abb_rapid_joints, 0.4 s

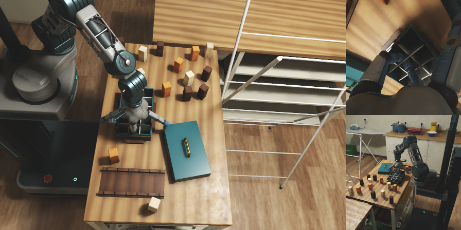R joints -65 103 30 106 2 43 -129, 434 -105 54, 1 -4 -100, 2 100 -4, 2, tips 0 -11 158, 126 0 136, 0 9 157, -126 0 136. Torso joints 595. Base. Camera 492 -594 1011, 9 49 -87, 100 0 10
MoveAbsJ [-64.6,103.4,29.9,105.8,1.9,42.6,-129.2], vmax, fine, tool0;
g_MoveTo 1.8;
Set_thumb [0.0,-11.5,157.6];
Set_index [126.4,0.0,135.8];
Set_middle [0.0,9.4,157.0];
Set_ring [-126.4,0.0,135.7];
Set_torso [594.8];
Set_base [0.0,0.0,0.0];

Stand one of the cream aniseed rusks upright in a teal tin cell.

MoveAbsJ [-60.4,101.4,25.8,101.7,2.1,51.1,-130.2], vmax, fine, tool0;
g_MoveTo 14.9;
Set_thumb [0.0,-17.1,157.7];
Set_index [124.3,0.0,137.8];
Set_middle [0.0,16.5,157.0];
Set_ring [-124.3,0.0,137.7];
Set_base [-0.1,0.0,0.0];
